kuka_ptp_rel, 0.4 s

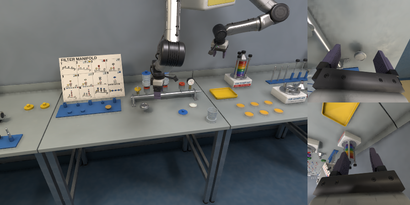R joints -57 23 -38 135 -42 -92 123, -10 -209 287, 9 -41 -91, 98 21 0, 53. L joints -35 31 -27 111 8 -66 72, 104 252 132, 0 0 -100, -58 82 0, 86. Torso joints 691. Base. Camera -655 1033 732, 61 -59 -52, -70 -71 -1

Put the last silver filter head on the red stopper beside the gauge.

R: PTP_REL {A1 -0.06, A2 0.05, A3 0.02, A4 0.01, A5 0.00, A6 0.02, A7 0.04}
L: PTP_REL {A1 6.56, A2 2.60, A3 1.87, A4 -10.38, A5 8.73, A6 5.49, A7 -5.97}
